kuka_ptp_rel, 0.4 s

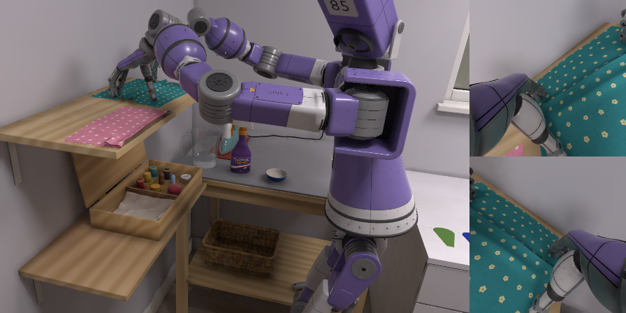R joints 96 28 -59 73 54 -89 38, 612 -157 385, 0 0 -100, 100 -4 0, 96, tips 15 -9 124, 21 103 125, 4 102 126, -13 103 122. L joints 98 14 -60 65 50 -89 39, 620 54 385, 0 1 -100, -100 4 0, 96, tips 15 11 123, 21 -105 124, 4 -104 126, -13 -106 122. Torso joints 535. Base. Camera 98 1045 676, 20 -90 -40, -97 -24 6

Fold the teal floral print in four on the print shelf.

R: PTP_REL {A1 1.50, A2 -0.80, A3 0.36, A4 -1.57, A5 0.68, A6 -1.27, A7 -1.27}
R: SET_middle({middle_x -1.0, middle_y 1.4, middle_z -0.5})
L: PTP_REL {A1 1.15, A2 -0.53, A3 0.74, A4 -1.27, A5 0.69, A6 -0.74, A7 -0.69}
L: SET_middle({middle_x 0.3, middle_y -2.9, middle_z -1.4})
